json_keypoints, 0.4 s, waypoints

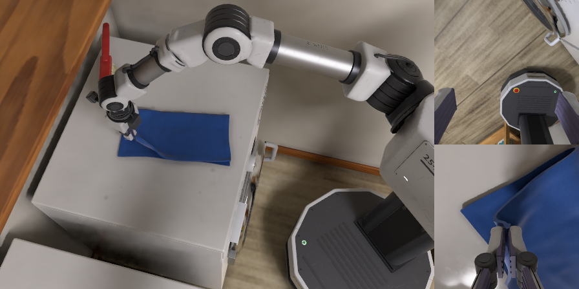R 601 -589 65, 0 -3 -100, -86 -51 2, 4. L 680 247 209, 0 0 -100, 0 -100 0, 96. Camera 667 10 1139, -22 -37 -90, -86 51 0
{"right": {"points": [601.0, -584.4, 184.6, 611.0, -582.5, 64.5, 590.7, -594.7, 64.9]}, "left": {"points": [680.3, 246.6, 328.9, 680.2, 188.8, 208.8, 680.3, 304.8, 208.9]}}

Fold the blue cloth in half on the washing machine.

{"right": {"points": [628.2, -571.6, 156.2, 643.7, -564.1, 35.9, 615.8, -591.1, 36.9]}, "left": {"points": [680.0, 246.5, 328.7, 680.0, 188.5, 208.7, 680.1, 304.4, 208.7]}}
